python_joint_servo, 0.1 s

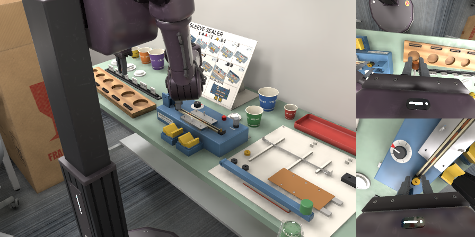R joints 10 -3 -43 78 -53 -85 -34, 343 71 82, 1 0 -100, -77 -64 0, 29. L joints 53 84 -91 133 -62 -28 129, 248 295 190, 0 0 -100, 5 100 0, 17. Torso joints 947. Base. Camera -480 -870 779, 56 65 -52, 73 -68 -6
right.servo_j([0.174, -0.055, -0.746, 1.358, -0.933, -1.482, -0.586])
right.gripper.move(0.029)
left.servo_j([0.920, 1.466, -1.589, 2.319, -1.090, -0.482, 2.249])
left.gripper.move(0.017)
torso.move(0.947)
base.move(0.000, 0.000, 0.000)

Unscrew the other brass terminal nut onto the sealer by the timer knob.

right.servo_j([0.173, -0.053, -0.747, 1.358, -0.933, -1.481, -0.586])
right.gripper.move(0.036)
left.gripper.move(0.000)
